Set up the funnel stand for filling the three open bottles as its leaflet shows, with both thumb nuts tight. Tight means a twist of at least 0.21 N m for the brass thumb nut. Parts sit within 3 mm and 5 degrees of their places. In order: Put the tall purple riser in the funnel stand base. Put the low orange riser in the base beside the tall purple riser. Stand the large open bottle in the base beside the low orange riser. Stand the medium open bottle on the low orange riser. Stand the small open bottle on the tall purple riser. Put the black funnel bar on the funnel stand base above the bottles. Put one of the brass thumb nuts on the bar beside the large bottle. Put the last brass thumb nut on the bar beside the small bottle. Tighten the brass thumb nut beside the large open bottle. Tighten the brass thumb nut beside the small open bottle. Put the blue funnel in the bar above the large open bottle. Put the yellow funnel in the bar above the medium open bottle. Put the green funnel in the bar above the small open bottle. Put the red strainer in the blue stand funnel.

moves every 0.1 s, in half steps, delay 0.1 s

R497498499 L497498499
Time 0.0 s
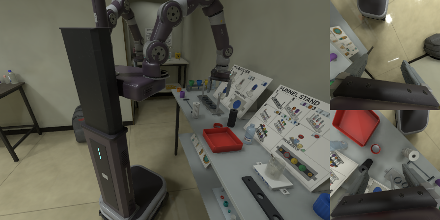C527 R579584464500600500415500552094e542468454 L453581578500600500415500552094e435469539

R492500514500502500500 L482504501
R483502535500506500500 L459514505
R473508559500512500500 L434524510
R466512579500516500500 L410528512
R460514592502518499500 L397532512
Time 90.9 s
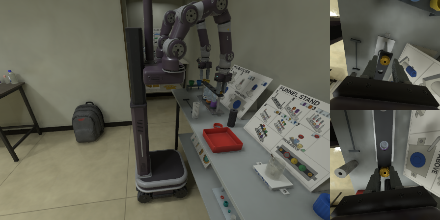C527 R594594495500600500595500532027e566473486 L582590565504599486597500525043e549471569

L500470496517490506500
L500482500512494505500
L498492501
L498498501503500501500
L497498499
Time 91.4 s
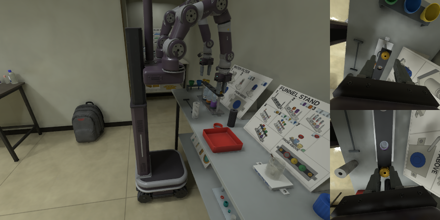C527 R594594495500600500595500532027e566473486 L582583564500600500595500532052e547466564

hold
L499502498
L498514501
L498528501
L498536501
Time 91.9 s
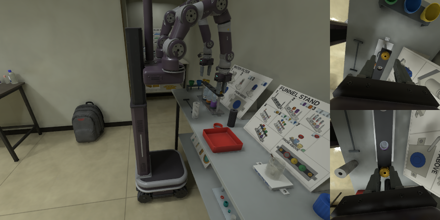C527 R594594495500600500595500532027e566473486 L582585564500600500595500532052e548467564

L497538502
L498530501
L498520501
L498510501
hold
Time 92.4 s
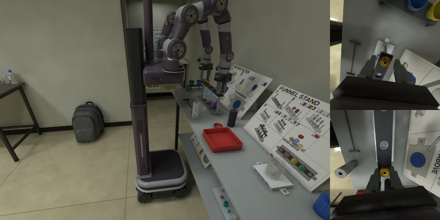C527 R594594495500600500595500532027e566473486 L582594564500600500595500532052e554473564

hold
L499498498500500500484
hold
hold
L498500501
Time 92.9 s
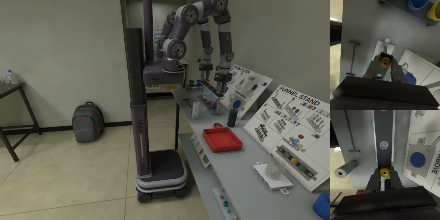C527 R594594495500600500595500532027e566473486 L582594564500600500595500532036e554473564

L498500501499500498483
hold
hold
hold
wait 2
R498502501500532500500 L497498499500540500500
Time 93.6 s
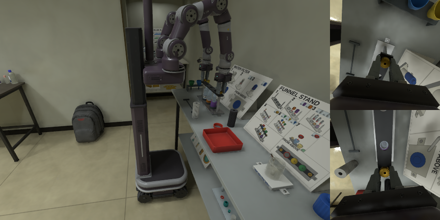C527 R594594495500600500595500532027e566473486 L583594564500600500595500532027e554473564

R498502501500564500500 L497498499500580500500
R498500501500576500500 L497498499502594499500
R498500501500578500500 L497498499502596499500
R500498500500578500500 L497498499500596500500
R500498500500578500500 L497498499500598500500
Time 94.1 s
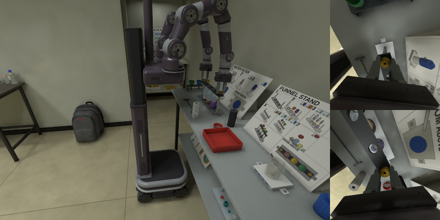C527 R594594495500600500598500480027e566473486 L583594564500600500595500467027e554473564

R500496500501578497500 L497496499500596500500
R500496500501566497515 L497496499500582500515
R500498500500500500511 L497496499500510500511
R500498500500428500500 L497498499500432500500
R500498500500396500500 L497500499500396500500
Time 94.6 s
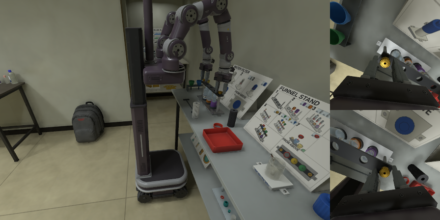C527 R594594495500600500578500437038e566473486 L582594564500600500556500417038e554473564

R497498499500390500500 L500500500500388500500
R497498499500390500500 L500498500500390500500
R497498499500390500500 L497498499500390500500
R497498499500390500500 L497498499500390500500
R497498499500390500500 L499500498500390500500
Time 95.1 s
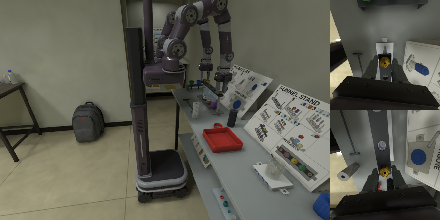C527 R594594495500600500594500533038e566473486 L583594564500600500600500505038e554473564

R497498499500390500500 L500500500500390500500
R499498498500390500500 L498498501500390500500
R500498500500390500500 L498498501500390500500
R498498501500390500500 L497498499500390500500
R498500501500392500500 L497500499500390500500
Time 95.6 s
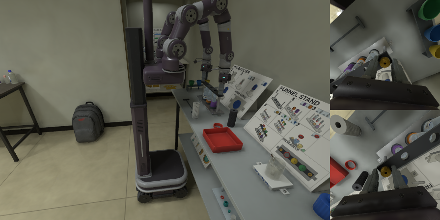C527 R594594495500600500518500598038e566473486 L583594564500600500546500589038e554473564

R497500499500390500500 L497500499500390500500
R497500499500390500500 L497498499500390500500
R497500499500390500500 L497498499499390498500
R497498499500390500500 L497498499499390498500
R497498499500390500500 L497498499500390500500
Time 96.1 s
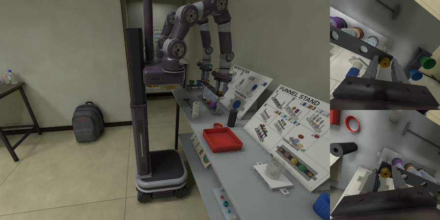C527 R594594495500600500424500565038e566473486 L583594564500600500446500584038e554473564

R498498501499390498500 L497498499500390500500
R500500500499390498500 L500500500500390500500
R497500499500390500500 L498498501500390500500
R497498499500390500500 L497498499500390500500
R497496499500390500500 L499498498499390498500
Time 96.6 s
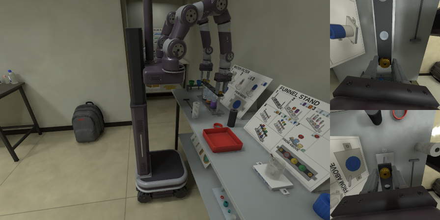C527 R594594495500600500403500477038e566473486 L583594564500600500400500505038e554473564

R497496499500390500500 L500500500499390498500
R498498501500390500500 L498498501500390500500
R498498501500406500481 L497498499500406500481
R500498500500484500500 L497498499502484499500
R497498499500566500500 L499498498502566499500
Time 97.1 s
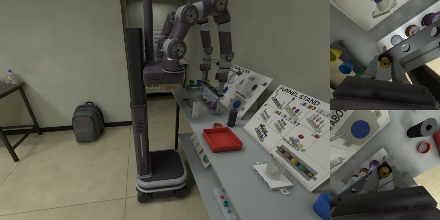C527 R594594495500600500477500403037e566473486 L583594564500600500451500413031e554473564

R496500498499604498500 L499498498500604500500
R496500498499612498500 L499498498500612500500
R498500497500612500500 L499498498500612500492
R498500497500610500500 L499498498500610500500
R498500497500610500500 L499498498500610500500
